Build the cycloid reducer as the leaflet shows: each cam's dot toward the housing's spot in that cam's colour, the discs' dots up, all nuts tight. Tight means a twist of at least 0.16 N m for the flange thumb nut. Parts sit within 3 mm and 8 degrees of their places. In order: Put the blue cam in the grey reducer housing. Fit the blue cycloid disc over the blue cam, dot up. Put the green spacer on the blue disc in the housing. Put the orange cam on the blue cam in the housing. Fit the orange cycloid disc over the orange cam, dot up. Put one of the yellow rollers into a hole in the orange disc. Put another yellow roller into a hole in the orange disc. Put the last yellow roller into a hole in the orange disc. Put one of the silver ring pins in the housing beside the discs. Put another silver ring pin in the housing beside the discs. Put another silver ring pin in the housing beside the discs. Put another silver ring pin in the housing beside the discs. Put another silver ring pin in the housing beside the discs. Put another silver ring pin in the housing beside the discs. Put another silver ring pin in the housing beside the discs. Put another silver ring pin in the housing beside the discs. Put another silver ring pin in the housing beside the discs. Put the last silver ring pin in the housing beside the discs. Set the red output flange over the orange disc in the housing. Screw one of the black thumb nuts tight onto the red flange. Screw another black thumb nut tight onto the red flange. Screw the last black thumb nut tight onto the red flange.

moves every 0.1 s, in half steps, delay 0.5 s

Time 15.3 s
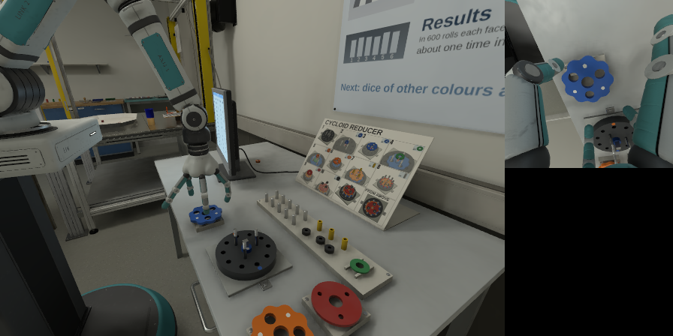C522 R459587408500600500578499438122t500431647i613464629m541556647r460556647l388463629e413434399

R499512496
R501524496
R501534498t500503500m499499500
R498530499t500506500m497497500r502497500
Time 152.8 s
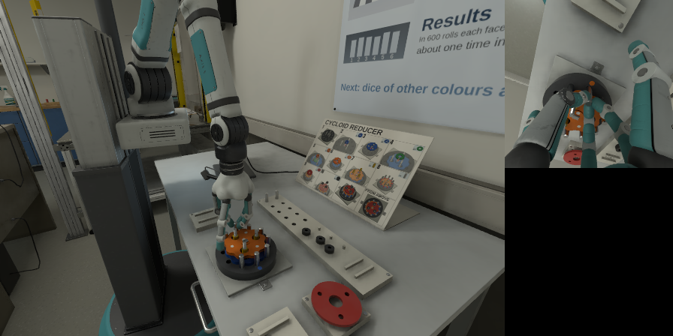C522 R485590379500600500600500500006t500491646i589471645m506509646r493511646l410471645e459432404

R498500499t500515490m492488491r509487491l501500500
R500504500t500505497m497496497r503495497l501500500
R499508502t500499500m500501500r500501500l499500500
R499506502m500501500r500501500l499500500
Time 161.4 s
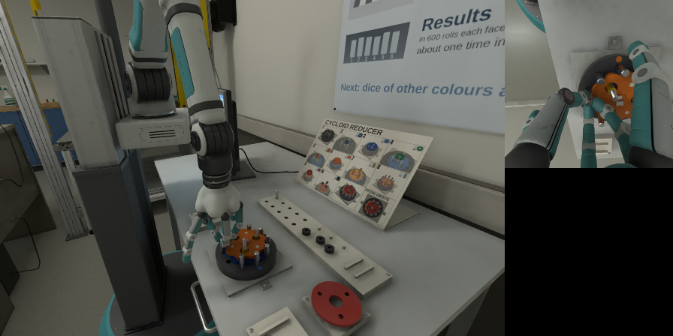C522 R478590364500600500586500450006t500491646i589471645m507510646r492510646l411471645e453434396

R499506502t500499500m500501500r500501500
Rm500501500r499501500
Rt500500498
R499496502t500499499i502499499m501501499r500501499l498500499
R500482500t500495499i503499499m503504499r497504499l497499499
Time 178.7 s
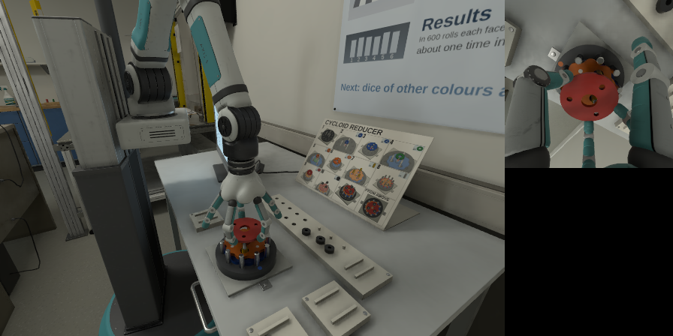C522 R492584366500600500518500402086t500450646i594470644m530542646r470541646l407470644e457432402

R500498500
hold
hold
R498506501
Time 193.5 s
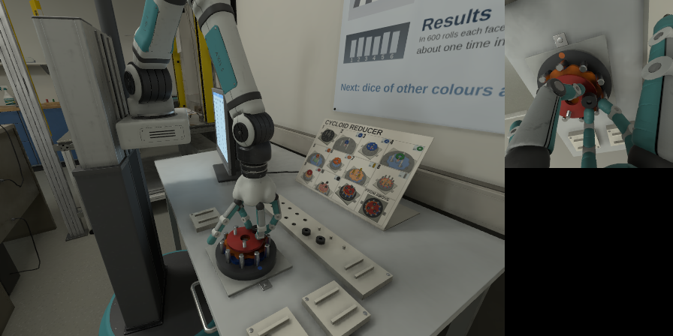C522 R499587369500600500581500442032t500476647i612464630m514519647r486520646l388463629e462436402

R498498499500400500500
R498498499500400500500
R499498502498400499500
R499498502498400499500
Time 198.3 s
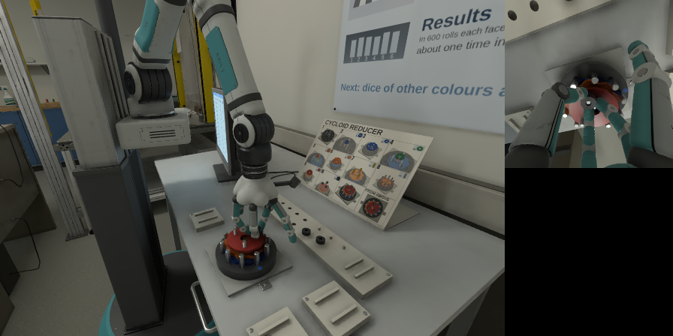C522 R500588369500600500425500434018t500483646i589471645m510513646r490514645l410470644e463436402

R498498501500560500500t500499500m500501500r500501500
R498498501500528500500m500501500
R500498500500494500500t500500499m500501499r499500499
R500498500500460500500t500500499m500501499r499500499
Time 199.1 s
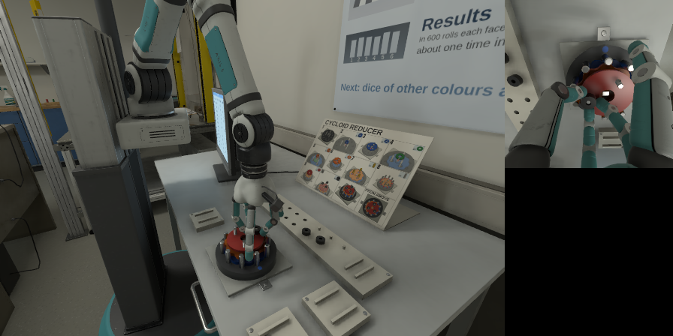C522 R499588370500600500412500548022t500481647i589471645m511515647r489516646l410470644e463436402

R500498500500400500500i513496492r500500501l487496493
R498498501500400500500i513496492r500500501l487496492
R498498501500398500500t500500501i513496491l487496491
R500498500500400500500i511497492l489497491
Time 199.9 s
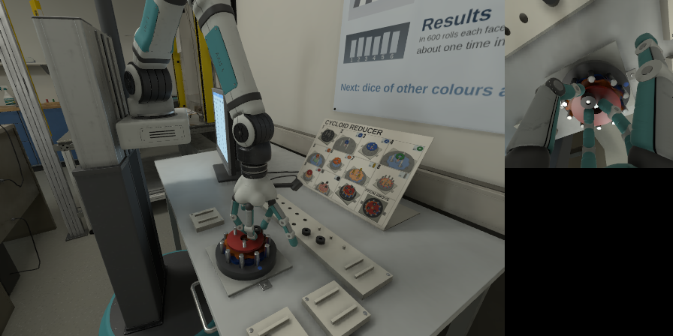C522 R499588369500600500426500432031t500476646i599468640m514519647r486519646l400467639e463436402

R500498500500400500500
R500498500500400500500l499500499
R498498501498400499500
R498498501498400499500
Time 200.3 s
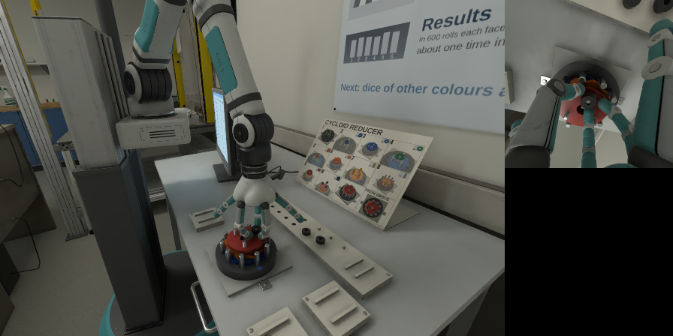C522 R499588369500600500495500400031t500476647i610464631m514519647r486519646l388463630e463436402

R499498502499398502500l498499498
R500498500499398502500
R500498500500400500500
R498498501500400500500l499500499
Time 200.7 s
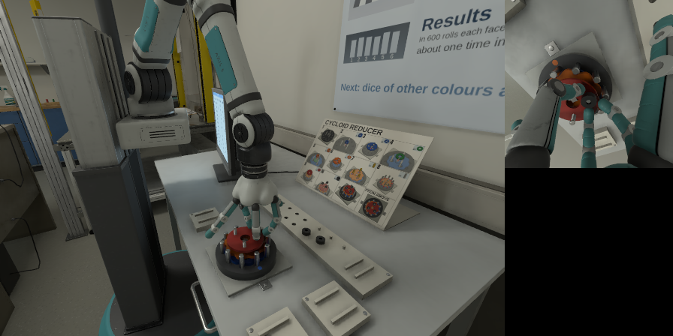C522 R499588369500600500566500425031t500476647i612463629m514519647r486519646l389464631e463436402

R498498501500400500500
R499498502500400500500
R500498500500400500500
R498498499500400500500l498499498
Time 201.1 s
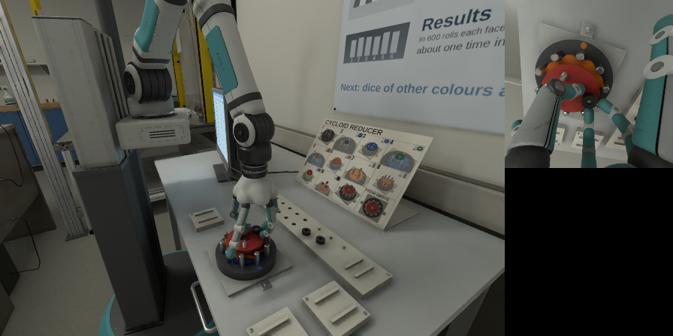C522 R499588369500600500600500493031t500476647i612463629m514519647r486519646l388464630e463436402

R498498501500400500500
R498498501498400499500
R499498502498400499500l500500499
R499498502500402500500t500502500m499499500
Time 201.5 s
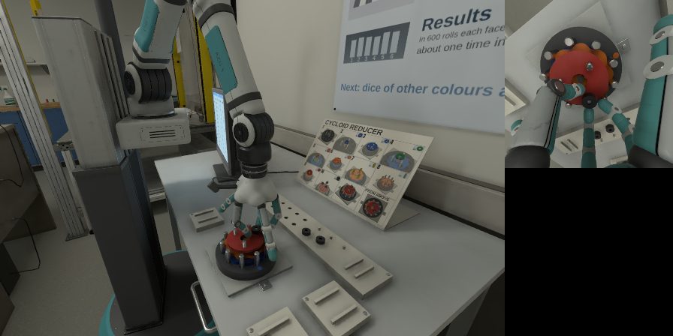C522 R499588369500600500577500564031t500476647i612463629m514519647r486519646l388464630e463436402

R498498499500410500500t500505500m497496500r502497501
R498500499500424500500t500506500
R498500501500454500500t500506500m496496500r503496500l499500500
R499498502500484500500t500506500m496496500r504495500
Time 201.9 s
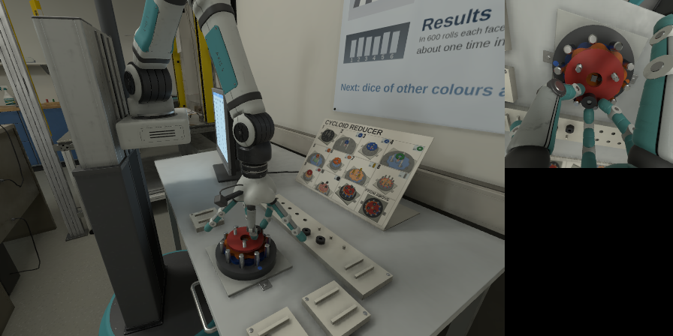C522 R499587369500600500510500599031t500476647i612463629m514519647r486519646l387463629e463436402

Rt500501499m499500499r504495499
Rt500508495i499501501m496494496r504494496l502501502
R498500501500502500500t500516490i494502505m491488491r508489491l504501504
R498500499500524500500t500518489m491486491r509488490l507502506
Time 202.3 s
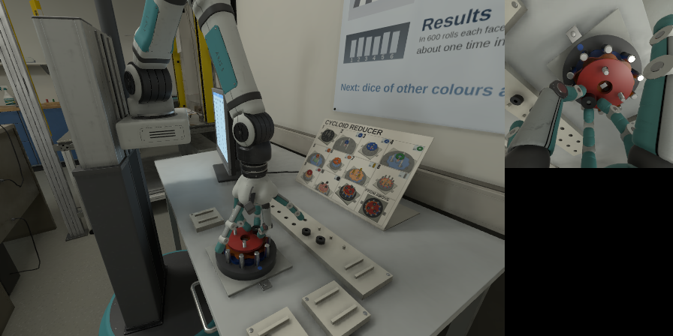C522 R499588369500600500442500581024t500481647i612463629m512516647r487517647l388464629e463436402

R500498500500552500500t500517490i494502505m491488492r509488492
R499496502500576500500t500518489i494502505m490487491r509486491l506502505
R498496501500592500500t500520488i494502505m488485490r509484490l506502505
R498496501500600500500t500522486i494502504m487484488r510483489l506502505
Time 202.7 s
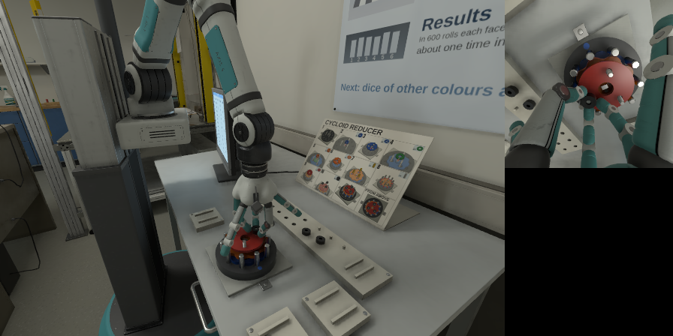C522 R499587369500600500439500579022t500482647i612463630m511516647r489515648l387464629e463436402

R498496501500602500500i494502504l506502504
R500496500498600499500i494502504l503501502
R500496500498600499500i493502504
R500496500501600498500i493502504m486484488l503501502
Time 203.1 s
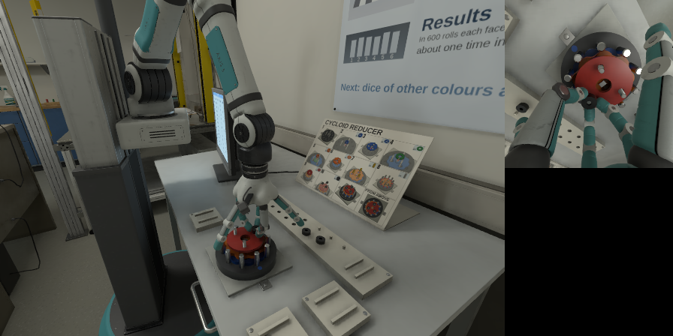C522 R499588369500600500471500596019t500484646i606466635m511514646r490515646l394465635e463436402

R500496500501600498500
R500496500500600500500i495502502r509483489
R500496500500602500500
R500496500500602500500
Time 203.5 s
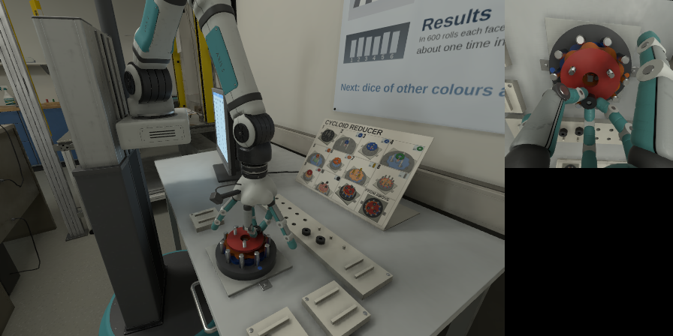C522 R499588369500600500546500589019t500484646i599468640m511514646r490515646l401468640e463436402

R500496500500600500500
R500496500501600498500
R500496500499600498500
R499496498498600499500
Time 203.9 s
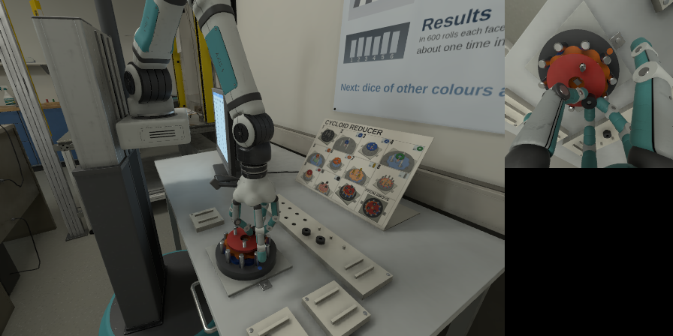C522 R499588370500600500595500532018t500484646i592470644m512514646r491515646l403468642e463436402

R499496498500600500500
R501496498500600500500
R499496498500602500500t501522486m485485487r508482489l501500500
R498496499501602498500
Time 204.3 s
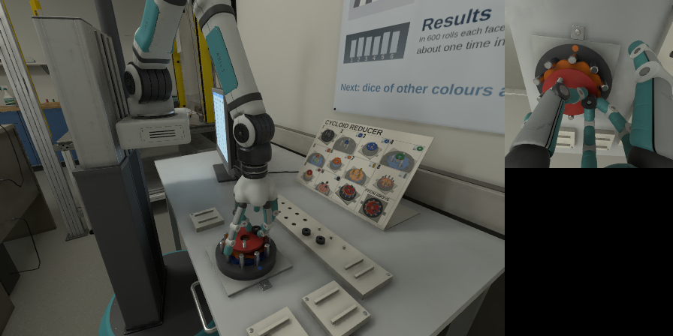C522 R499588370500600501590500457018t500484646i589471645m511514646r490515646l403469642e463436402

R498498499501600498500
R498498499500600500500t501522486m487485488l503501502
R496496499500600500500
R496496499500600500500
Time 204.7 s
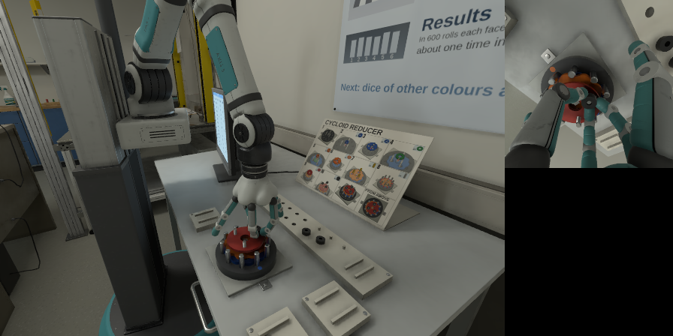C522 R499588370500600500535500406018t500484646i589471645m511513646r490515646l403469642e463436402

R496498499500600500500
R496498501500600500500t501522486r511484489l500500499
R498496501500602500500
R498496501500602500500
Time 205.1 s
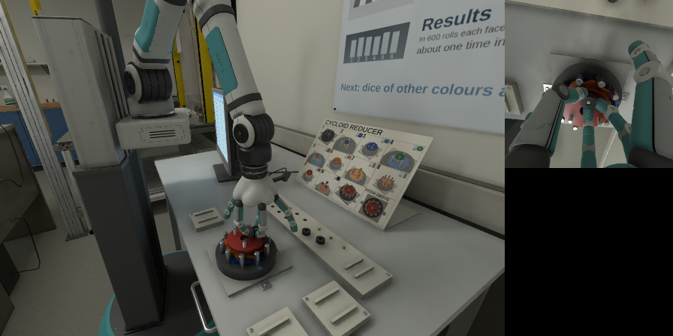C522 R500588370500600500459500409018t500484646i589471645m510514646r489514646l405469642e463436402

R498496501500596500500t501515491m492490493r507489493l501500500
R498496501500584500500t500504498m498497498r501497498l500500501
R498496501500564500500t500499500m500501500r499500500
R498498501500534500500r499500500
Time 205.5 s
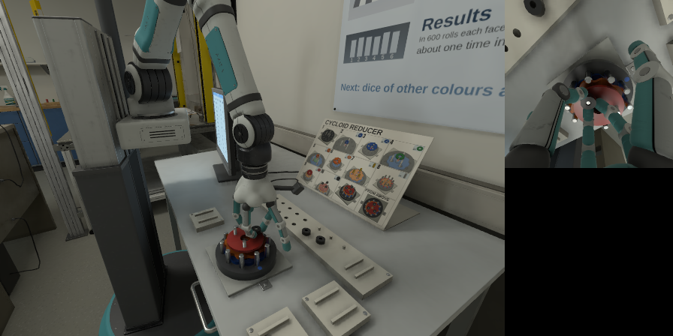C522 R500588369501600500407501463018t500484646i589471645m510514646r489514646l408470644e463436402

R498498501500502500500t500499500m500501500r499500500
R498498499499466502500
R500498500499436502500t500497499i502499499m502503499r498503499l499500499
R499498502500416500500t500496499r498504499
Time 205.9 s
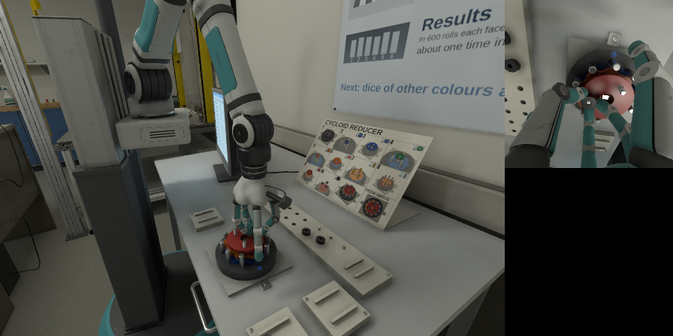C522 R499588369501600500406500534019t500483646i589471645m511514646r489515646l408470643e463436402

R498498501500404500500t500496499m502503500r498504499
R498498501500400500500t500497500i509497495r499502500l492497495
R499498502500400500500i512496493r500500501l488496492
R500498500500400500500i517495489l485495489
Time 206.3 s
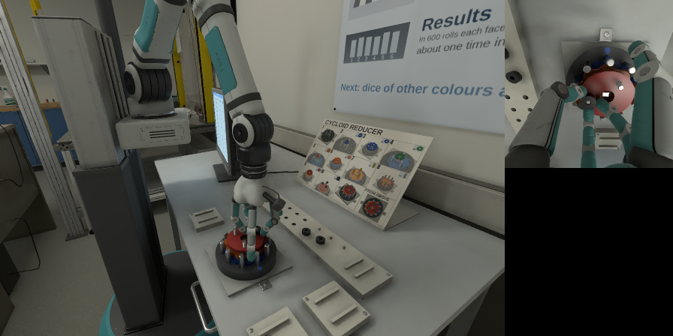C522 R499588369500600500407500537023t500481647i589471645m511516646r487516647l407470644e463436402

R498498499500398500500i514496491
R498500501500400500500i510497492l491497493
R498498501500400500500i506498495m501501501
R499498502500400500500
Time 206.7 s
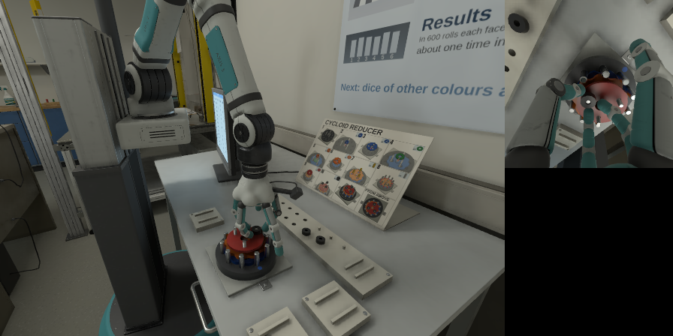C522 R499588369500600500405500468031t500477646i592470643m513518646r485519646l405469643e463436402

R500498500500400500500
R498498499500400500500l499500499
R498498501500400500500
R499498502500400500500
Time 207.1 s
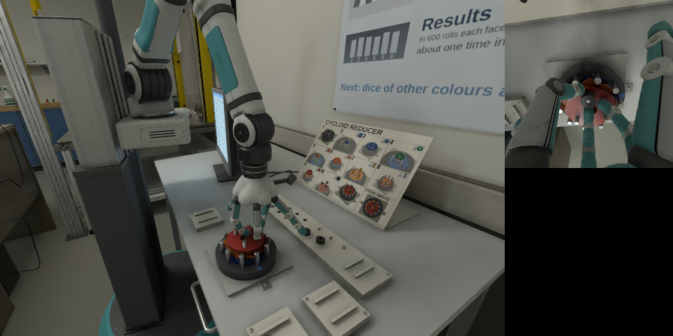C522 R499588369500600500454500411031t500476646i609465632m513519646r486519647l391464632e463436402

R500498500500400500500
R498498499500400500500
R498498501500400500500
R498498501500400500500
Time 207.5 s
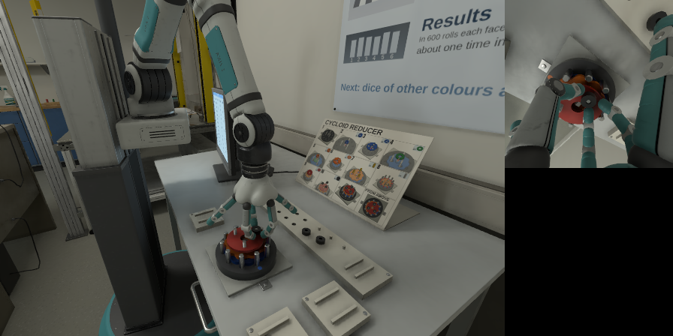C522 R499588369500600500529500404032t500476646i613464629m514519647r486519647l388463630e463436402

R499500502500400500500
R500500500500400500500
R498498499498398499500
R498498501498398499500
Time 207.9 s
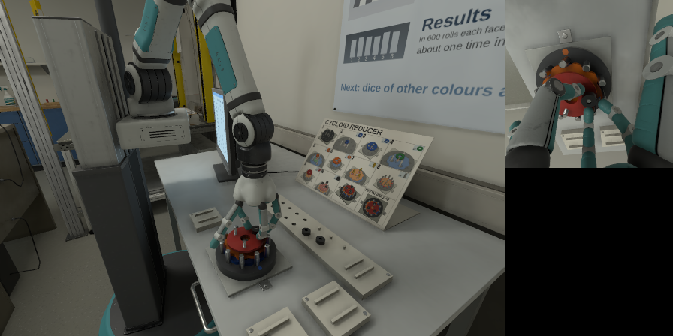C522 R499588369500600500588500452032t500476646i613464629m514520647r486519647l387463629e462436402

R499498502499400502500
R499498502499400502500
R498498501500400500500
R498498501501400498500
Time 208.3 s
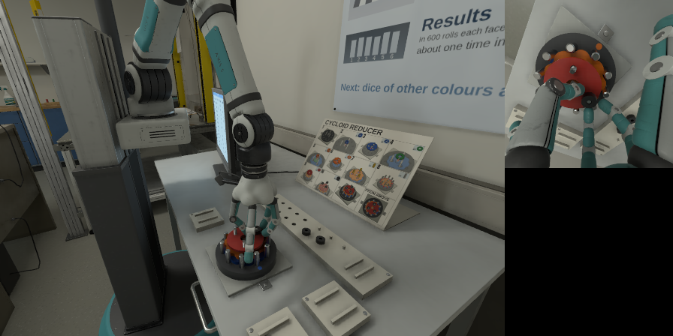C522 R499588369500600501596500526032t500476646i613464629m514520647r486519647l387463629e463436402

R500498500500400500500
R500498500498400499500m500499500
R498498501500408500500t500503501m497496500r503497500
R498498501500422500500t500504501r503496500
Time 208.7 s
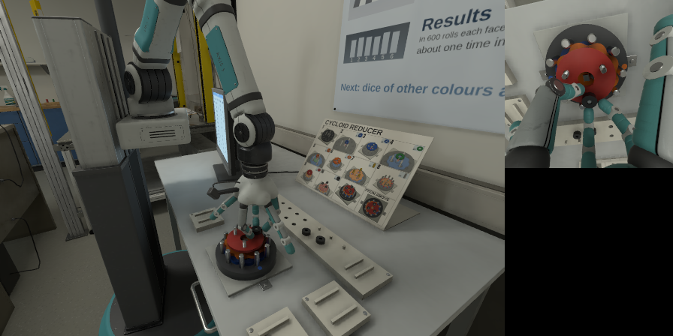C522 R499588369500600500550500587032t500476646i613464629m514519647r486519647l387463629e463436402

R498498499500448500500t500505500m496495500r503496500
R498498501500478500500t500506500m496495500r503496500
Rt500506500m496495500r501500500
Rt500502499m499498499r502498499
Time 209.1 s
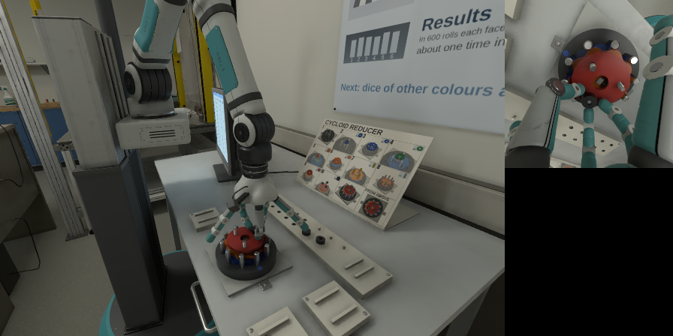C522 R499588369500600500475500597032t500476646i613464629m514519647r486519647l387463629e463436402

R500500500t500510493i497501503m494491493r507492494l503501503
R500500500500518500500t500518487i494502505m489485488r512485489l506502505
R500498500500548500500t500517489r511486490l506502505
R500498500500574500500i494502505l506502505
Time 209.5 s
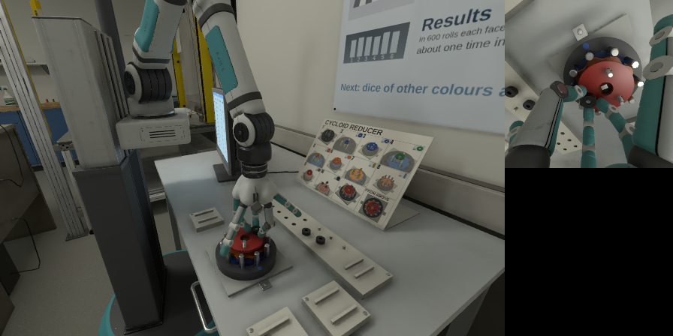C522 R499587370500600500439500579023t500481647i613464629m511515648r488516647l387463629e463436402

R500498500499590498500t500518489i494502505m488485489r510484490l506502505
R498496499499598498500t500521486i494502505m485483486r511482487l506502505
R498496499500600500500i494502504l506502504
R500498500500600500500i494502504l506502504
